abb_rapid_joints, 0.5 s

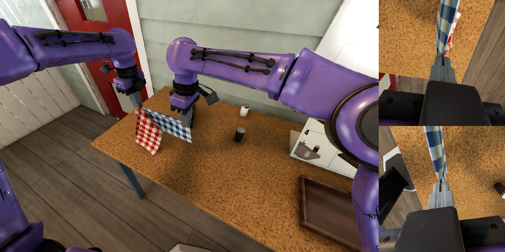R joints 135 -8 58 65 -3 -100 15, 486 85 237, 0 0 -100, 95 -32 0, 2. L joints 151 22 17 80 -1 -92 -69, 555 292 235, 0 0 -100, -95 32 0, 2. Torso joints 655. Base. Camera 131 14 574, 70 12 -70, 17 -99 0
T_ROB_R: MoveAbsJ [135.0,-7.6,57.9,65.1,-2.6,-99.9,14.6], vmax, fine, tool0;
T_ROB_R: g_MoveTo 1.9;
T_ROB_L: MoveAbsJ [150.9,21.9,16.8,80.2,-0.6,-91.6,-69.4], vmax, fine, tool0;
T_ROB_L: g_MoveTo 1.9;
Set_torso [655.0];
Set_base [0.0,0.0,0.0];

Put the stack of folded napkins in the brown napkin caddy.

T_ROB_R: MoveAbsJ [134.9,3.5,58.3,82.9,-16.6,-72.1,6.7], vmax, fine, tool0;
T_ROB_R: g_MoveTo 2.3;
T_ROB_L: MoveAbsJ [155.8,12.9,15.1,84.4,-7.9,-88.7,-64.5], vmax, fine, tool0;
T_ROB_L: g_MoveTo 0.3;
